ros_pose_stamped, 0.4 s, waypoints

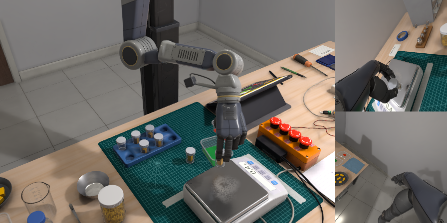R 553 4 1233, 0 0 -100, 100 0 0, 96, tips 15 -12 123, 21 106 124, 4 106 125, -13 107 122, -28 104 102. L 73 627 909, 2 3 -100, -57 -82 -4, 24, tips 15 -26 124, 24 -66 125, 6 -66 125, -10 -40 59, -21 -40 54. Camera 526 1062 1516, -43 -67 -61, -83 55 -1
right_pose: {position: {x: 0.5531, y: 0.0041, z: 1.2333}, orientation: {x: -0.707, y: -0.707, z: 0.002, w: 0.000}}
right_gripper: {position: 0.0960}
right_thumb: {thumb_x: 0.0149, thumb_y: -0.0120, thumb_z: 0.1231}
right_index: {index_x: 0.0211, index_y: 0.1056, index_z: 0.1242}
right_middle: {middle_x: 0.0039, middle_y: 0.1063, middle_z: 0.1253}
right_ring: {ring_x: -0.0126, ring_y: 0.1067, ring_z: 0.1216}
right_little: {little_x: -0.0282, little_y: 0.1043, little_z: 0.1022}
left_pose: {position: {x: 0.0726, y: 0.6269, z: 0.9086}, orientation: {x: -0.954, y: 0.298, z: -0.004, w: 0.018}}
left_gripper: {position: 0.0245}
left_thumb: {thumb_x: 0.0150, thumb_y: -0.0262, thumb_z: 0.1239}
left_index: {index_x: 0.0240, index_y: -0.0658, index_z: 0.1253}
left_middle: {middle_x: 0.0060, middle_y: -0.0656, middle_z: 0.1252}
left_ring: {ring_x: -0.0096, ring_y: -0.0404, ring_z: 0.0587}
left_little: {little_x: -0.0212, little_y: -0.0400, little_z: 0.0535}

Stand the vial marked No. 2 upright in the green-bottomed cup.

right_pose: {position: {x: 0.5529, y: 0.0038, z: 1.2334}, orientation: {x: -0.707, y: -0.707, z: 0.001, w: 0.000}}
left_pose: {position: {x: 0.0173, y: 0.5570, z: 0.9013}, orientation: {x: -0.976, y: 0.217, z: -0.004, w: 0.016}}
left_gripper: {position: 0.0097}
left_thumb: {thumb_x: 0.0162, thumb_y: -0.0383, thumb_z: 0.1206}
left_index: {index_x: 0.0228, index_y: -0.0594, index_z: 0.1238}
left_middle: {middle_x: 0.0059, middle_y: -0.0597, middle_z: 0.1228}
left_ring: {ring_x: -0.0106, ring_y: -0.0421, ring_z: 0.0564}
left_little: {little_x: -0.0214, little_y: -0.0416, little_z: 0.0506}
